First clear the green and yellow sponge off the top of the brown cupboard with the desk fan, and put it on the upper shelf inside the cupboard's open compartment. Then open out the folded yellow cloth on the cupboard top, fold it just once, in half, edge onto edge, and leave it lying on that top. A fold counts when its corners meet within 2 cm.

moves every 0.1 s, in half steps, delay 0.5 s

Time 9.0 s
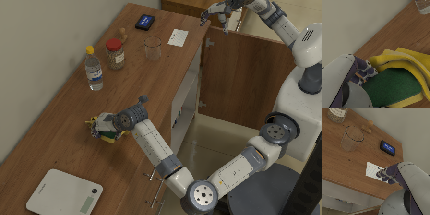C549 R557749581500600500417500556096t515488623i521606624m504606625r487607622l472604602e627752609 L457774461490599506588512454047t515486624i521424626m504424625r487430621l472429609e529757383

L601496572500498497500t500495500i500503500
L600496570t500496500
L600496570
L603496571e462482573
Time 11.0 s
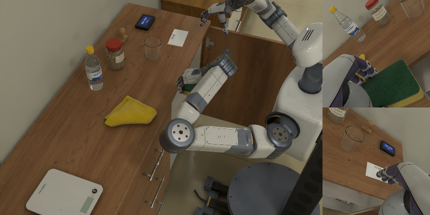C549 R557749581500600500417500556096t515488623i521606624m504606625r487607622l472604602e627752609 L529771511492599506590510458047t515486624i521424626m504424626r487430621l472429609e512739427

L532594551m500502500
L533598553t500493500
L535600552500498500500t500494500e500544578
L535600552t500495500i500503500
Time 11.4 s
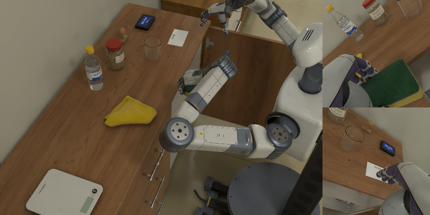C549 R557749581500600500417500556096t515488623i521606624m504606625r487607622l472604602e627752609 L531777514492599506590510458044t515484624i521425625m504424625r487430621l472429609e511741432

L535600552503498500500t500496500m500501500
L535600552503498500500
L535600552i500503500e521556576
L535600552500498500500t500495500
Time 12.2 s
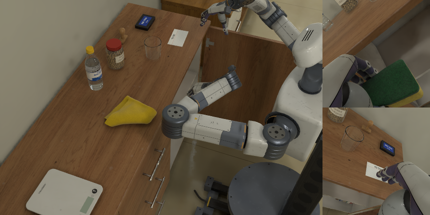C549 R557749581500600500417500556096t515488623i521606624m504606625r487607622l472604602e627753609 L545817535492599507591510461046t515485625i521424626m504424625r487430621l472429609e513761462

L536600553501498502500i500503500e549558556
L532602551t500493499i500504499e551564552
L518600553501496502500t500490499i500505499m500503499e550562542
L499596552501494502500t500489499i500506499e547554534
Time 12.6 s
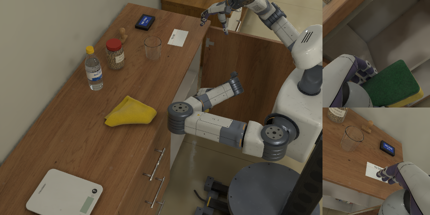C549 R557749581500600500417500556096t515488623i521606624m504606625r487607622l472604602e627753608 L551834544491599506592510462047t515486625i521424626m504424625r487430621l472429609e520773475

L463582549501492502500e532538520
L429566543501490502500t500491499m500502500e517538499
L400548533501490502500t500494500i500503500e503534482
L390536524500488503500t500495500m500501500
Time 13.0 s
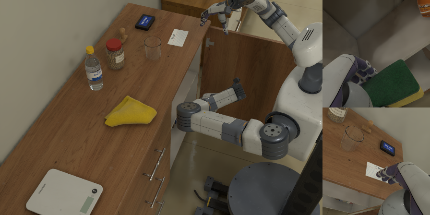C549 R557749581500600500417500556096t515488623i521606624m504606625r487607622l472604602e627753609 L557856556490599506593511464045t515485624i521425625m504424625r487430621l472429609e529784485

L383528522501488504500t500496500
L384526521501488504500i500503500
L389526520500490503500e505504503
L396524522500490503500t500496500e514510507
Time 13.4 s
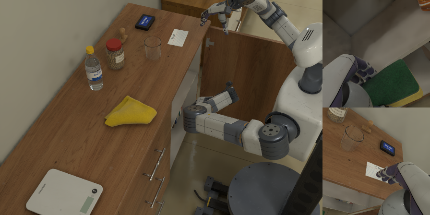C549 R557749581500600500417500556096t515488623i521606624m504606625r487607622l472604602e627752609 L546867563489599505594512469043t515483624i521425625m504425625r487430621l472429609e534792486

L413522520t500496499i500503499e519522507
L433522517501496502500e522530505
L445524515501498502500m500501500e528530508
L449526517t500492500i500504500m500502500e536530515
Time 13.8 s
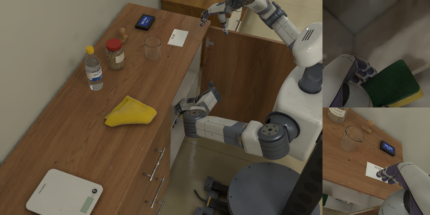C549 R557749581500600500417500556096t515488623i521606624m504606625r487607622l472604602e627752609 L525873567487599504596514476046t515485625i521424626m504424625r487430621l472429609e535794485

L454526517t501488499i500506499m500503499e539526519
L461524512t501485498i500508499m500504499
L475514508t501488498i500507499
Lt500492499i500504500m500502500
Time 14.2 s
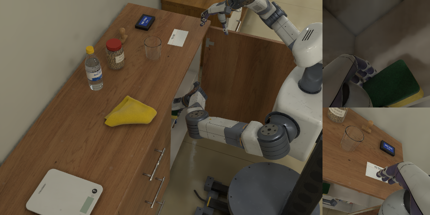C549 R557749581500600500417500556096t515488623i521606624m504606625r487607622l472604602e627752609 L511878570486599504597515479047t515486624i521424625m504424625r487430621l472429609e539799487

Lt500495500
Lt500496500i500503500
Lt500496500r500502500l500501500
Lt500496500i500503500
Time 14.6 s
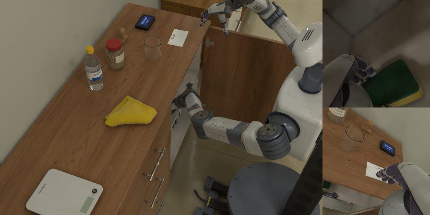C549 R557749581500600500417500556096t515488623i521606624m504606625r487607622l472604602e627752609 L503882573486599504597515479041t515481624i521426625m504425625r487430621l472429609e546803491

L500502500m500501500
L500506500t500496500
L500512500t500495499i500503499
L500514500
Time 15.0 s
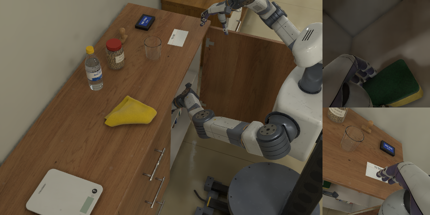C549 R557749581500600500417500556096t515488623i521606624m504606625r487607622l472604602e627752609 L503882573485599504597515479044t515483625i521425626m504425625r487430621l472429609e546803491

L500514500t500495499
L500510500
L502500499t501493500
hold
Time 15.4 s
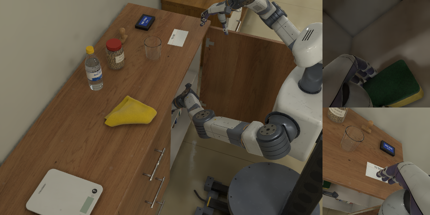C549 R557749581500600500417500556096t515488623i521606624m504606625r487607622l472604602e627752609 L503883573485599504597515480046t515485625i521424626m504424626r487431622l472430609e547803492

L499500498
Li500504500
hold
hold
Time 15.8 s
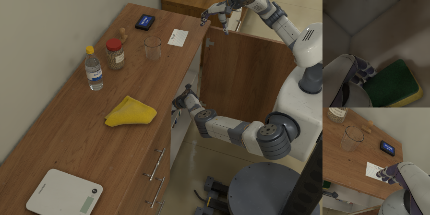C549 R557749581500600500417500556096t515488623i521606624m504606625r487607622l472604602e627752609 L503884573486599504597515479046t514485624i521424625m504424626r487431622l472430609e548803492

Lt500495500i500502500m500501500r500499500l500498501
Lt500503500i500495500m500494500r500490501l500493501
Lt500512500i500486500m500485500r500480501l500480499
Lt500515499i500483499m500483499r501482501l500478497
